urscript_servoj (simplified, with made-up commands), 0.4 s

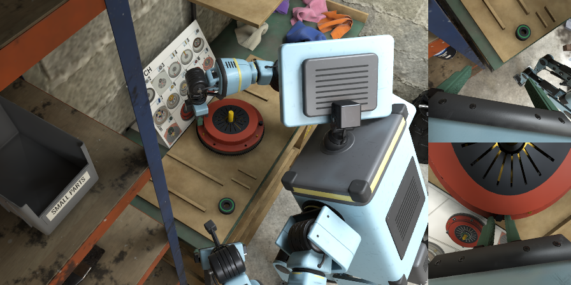R joints 132 -1 -95 47 -81 92 -4, 640 -12 71, 0 0 -100, -78 63 0, 21. L joints 150 115 -79 138 119 -93 -15, 289 398 154, 33 -35 -88, -72 -70 0, 110. Torso joints 301. Base. Camera 89 724 1237, 31 -48 -82, -84 -55 0
right: servoj([2.3116, -0.0123, -1.6550, 0.8201, -1.4052, 1.6103, -0.0632])
right: rq_move(207)
left: servoj([2.6110, 2.0013, -1.3760, 2.4105, 2.0746, -1.6278, -0.2680])
left: rq_move(0)
set_torso([0.301])
set_base([0.000, 0.000, 0.0000])

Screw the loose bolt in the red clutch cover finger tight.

right: servoj([2.3094, -0.0065, -1.6476, 0.8338, -1.4122, 1.6120, -0.2181])
